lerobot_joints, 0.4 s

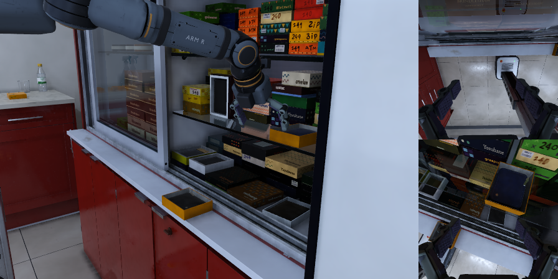R joints -11 67 83 88 -46 -35, 511 -510 268, 55 18 -82, 33 -94 1, 106. L joints -1 136 118 132 -70 20, 402 336 552, 0 0 -100, 0 -100 0, 106. Torso joints 924. Camera -97 -1110 459, 57 78 -26, 81 -59 0
{"right_j1.pos": -10.8, "right_j2.pos": 66.9, "right_j3.pos": 83.5, "right_j4.pos": 87.8, "right_j5.pos": -45.5, "right_j6.pos": -35.5, "right_grip.pos": 100, "left_j1.pos": -0.6, "left_j2.pos": 135.6, "left_j3.pos": 117.9, "left_j4.pos": 131.9, "left_j5.pos": -69.9, "left_j6.pos": 20.4, "left_grip.pos": 100, "t1.pos": 923.7}

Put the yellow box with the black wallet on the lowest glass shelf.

{"right_j1.pos": -31.7, "right_j2.pos": 82.8, "right_j3.pos": 86.6, "right_j4.pos": 124.9, "right_j5.pos": -37.3, "right_j6.pos": -70.6, "right_grip.pos": 100, "left_j1.pos": -0.7, "left_j2.pos": 135.9, "left_j3.pos": 117.8, "left_j4.pos": 132.1, "left_j5.pos": -69.7, "left_j6.pos": 20.2, "left_grip.pos": 100, "t1.pos": 923.4}
